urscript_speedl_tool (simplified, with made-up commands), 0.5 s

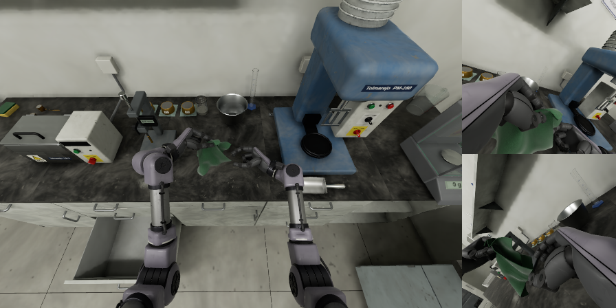R 18 615 370, -99 12 -11, -11 1 99, 32, tips 15 24 124, 23 70 125, 5 72 125, -11 40 66, -27 38 59. L -74 524 388, 88 45 12, 11 5 -99, 0, tips 12 -35 124, 21 -49 125, 5 -50 126, -12 -43 56, -28 -40 51. Base. Head 0 57. Camera 1614, 0 84 54, 100 0 0

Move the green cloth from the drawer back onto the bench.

right: speedl(in_tool([0.002, 0.003, 0.067, 0.00, 0.00, 0.00]), a=5)
right: rq_move(172)
right: set_thumb([-0.001, -0.001, 0.002])
right: set_index([-0.001, -0.001, 0.000])
right: set_middle([0.000, -0.005, -0.001])
right: set_ring([0.000, 0.000, -0.001])
right: set_little([0.000, -0.001, 0.001])
left: speedl(in_tool([0.000, 0.000, 0.000, 0.00, 0.00, 0.00]), a=5)
left: rq_move(255)
left: set_thumb([0.000, 0.000, 0.000])
left: set_index([0.000, 0.000, 0.000])
left: set_middle([0.000, 0.000, 0.000])
left: set_ring([0.000, 0.000, 0.000])
left: set_little([0.000, 0.000, 0.000])
set_base([0.000, 0.000, 0.000])
set_head([0.00, 0.00])
